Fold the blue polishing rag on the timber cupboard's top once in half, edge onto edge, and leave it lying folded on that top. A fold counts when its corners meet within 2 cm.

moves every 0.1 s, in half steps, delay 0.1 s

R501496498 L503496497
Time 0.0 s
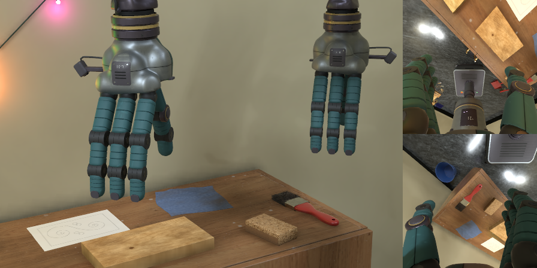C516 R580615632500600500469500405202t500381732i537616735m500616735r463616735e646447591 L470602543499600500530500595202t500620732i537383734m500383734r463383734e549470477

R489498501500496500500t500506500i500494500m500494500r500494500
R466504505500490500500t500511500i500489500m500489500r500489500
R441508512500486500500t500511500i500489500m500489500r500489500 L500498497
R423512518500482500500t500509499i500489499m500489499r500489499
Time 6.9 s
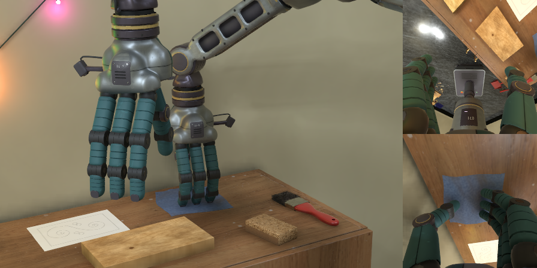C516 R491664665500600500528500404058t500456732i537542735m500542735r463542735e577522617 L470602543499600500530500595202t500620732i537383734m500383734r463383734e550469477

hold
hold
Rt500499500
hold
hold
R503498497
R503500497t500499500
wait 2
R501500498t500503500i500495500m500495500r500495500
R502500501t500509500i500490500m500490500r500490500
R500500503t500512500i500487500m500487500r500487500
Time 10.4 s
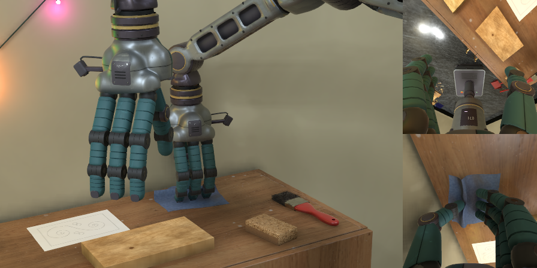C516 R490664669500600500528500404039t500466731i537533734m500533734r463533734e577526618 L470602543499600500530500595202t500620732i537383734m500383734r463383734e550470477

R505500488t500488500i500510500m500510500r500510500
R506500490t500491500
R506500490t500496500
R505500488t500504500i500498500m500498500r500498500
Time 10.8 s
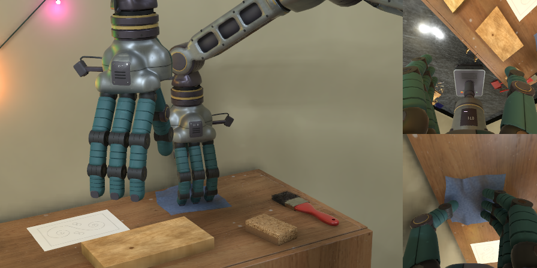C516 R490664667500600500528500404067t500451731i537547734m500547734r463547734e577525617 L470602543500600500530500595202t500620732i537383734m500383734r463383734e550470477

R505500488t500509499i500495500m500495500r500495500
R505500488t500510499i500495500r500495500
R505500488t500508499m500496500
R504500490t500506499i500497500m500497500r500497500
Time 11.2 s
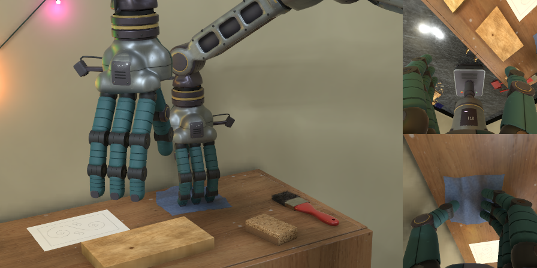C516 R491664665500600500528500404059t500456731i537543734m500543734r463543734e577523617 L470602543499600500530500595202t500620732i537383734m500383734r463383734e550469477

Rt500504500i500497500m500497500r500497500
R502498494t500502500i500498500
R502492494t500500501
R502486494t500499501
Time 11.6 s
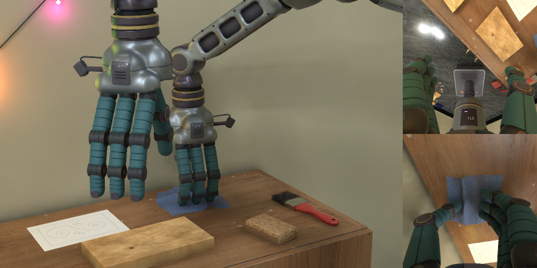C516 R491664664500600500528500404049t500462730i537540734m500539734r463540734e577523617 L470602543499600500530500595202t500620732i537383734m500383734r463383734e550470477

R502480494t500498501i500500501
R504480493t500494501i500503501m500503501r500503501
R504486493t500494501m500504501r500504501
R501492496i500503500
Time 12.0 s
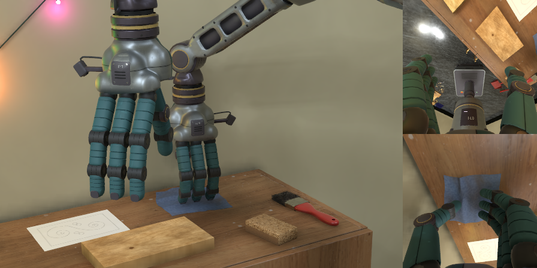C516 R492662664500600500528500404051t500460731i537540734m500539734r463539734e578520617 L470602543500600500530500595202t500620732i537383734m500383734r463383734e550469477

hold
hold
Rt500503500i500497500m500497500r500497500
R501494496499500502500t500505500i500495500m500495500r500495500
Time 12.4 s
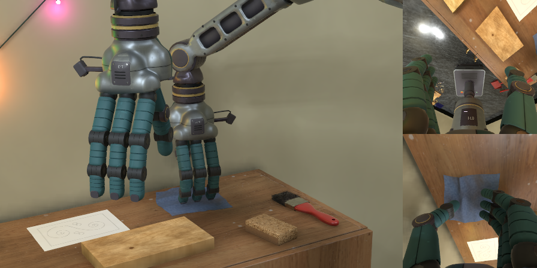C516 R492662664501600500528500404059t500455732i537543734m500543735r463543735e578520617 L470602543499600500530500595202t500620732i537383734m500383734r463383734e550469477

R501494496497500500500m500495500r500495500
R503494497497500500500t500505500i500495500m500495500r500495500
R503496497497500500500t500505500i500495500m500495500r500495500
R503498497
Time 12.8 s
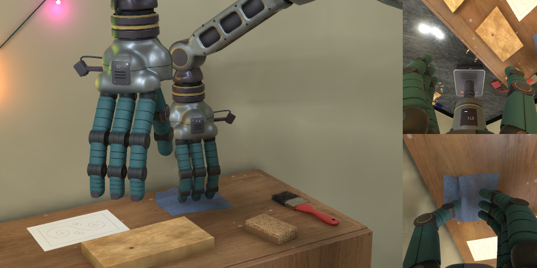C516 R491661663500600498528498404049t500460732i537538734m500538735r463538735e578520617 L470602543499600500530500595202t500620732i537383734m500383734r463383734e550469477

R503500497i500499500m500499500r500499500
R503502497i500499500m500498500r500498500
R501502498t500502500i500499500
R501504498t500501500m500499500r500499500
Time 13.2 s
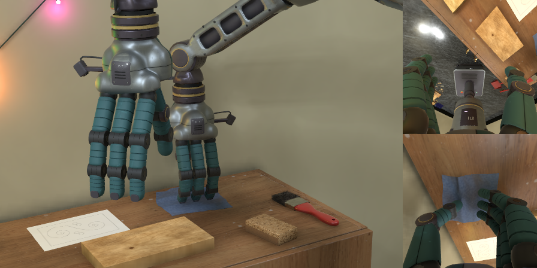C516 R492662663500600497528498404042t500464732i537534734m500534735r463534734e578521617 L470602543499600500530500595202t500620732i537383734m500383734r463383734e550469477

R501504498
R503504497500500500500
R503504497
R503496497t500499500
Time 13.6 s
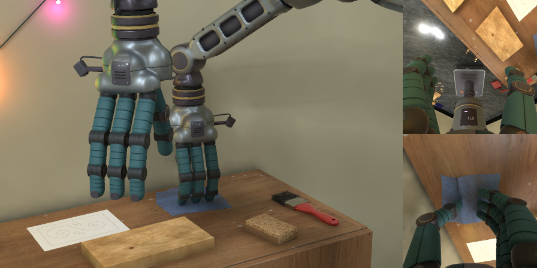C516 R491664663500600497528497404040t500465732i537533734m500533734r463533734e578523618 L470602543499600500530500595202t500620732i537383734m500383734r463383734e550469477

hold
hold
hold
hold
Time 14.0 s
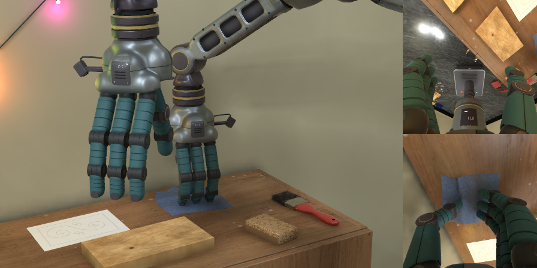C516 R492664663500600497528497404040t500464732i537533734m500533734r463533734e578522618 L470602543499600500530500595202t500620732i537383734m500383734r463383734e550469477

Rt500499501
hold
hold
R503498497
R503500497
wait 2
R504500495507500501500t500497500i500502500m500502500r500502500
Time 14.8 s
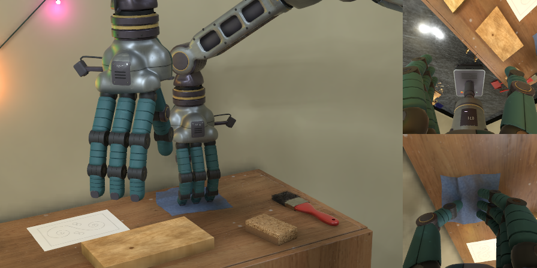C516 R492664663500600498528498404040t500464732i537533734m500533734r463533734e578522618 L470602543499600500530500595202t500620732i537383734m500383734r463383734e550469477

R504500493516502503500t500496500
R505498488516502503500
R505498486513500503500t500498500
R505498486509500502500i500502501m500503501r500502501
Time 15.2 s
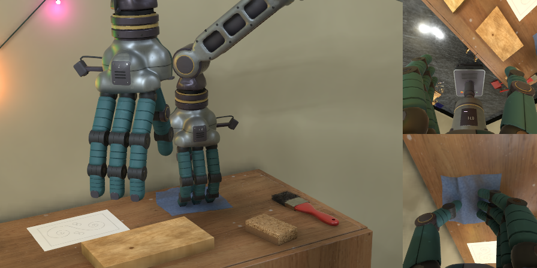C516 R492664662498600507527507404044t500461732i537534734m500533734r463534734e578515615 L470602543500600500530500595202t500620732i537383734m500383734r463383734e550470477

R505500486503500500500t500501500i500503501
R502502491493500496500r500503501
R500504497486500495500i500503502m500504501
R502504501486500495500i500503501r500503501
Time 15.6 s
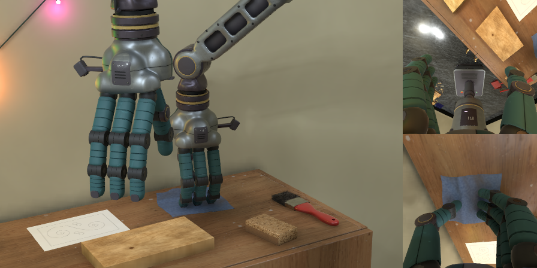C516 R492664661499600506527506404044t500462732i537535734m500534734r463534734e578513614 L470602543499600500530500595202t500620732i537383734m500383734r463383734e550470477

R503504500489500498500i500502501
R501502498494500500500r500503501
hold
Rm500499500r500501500
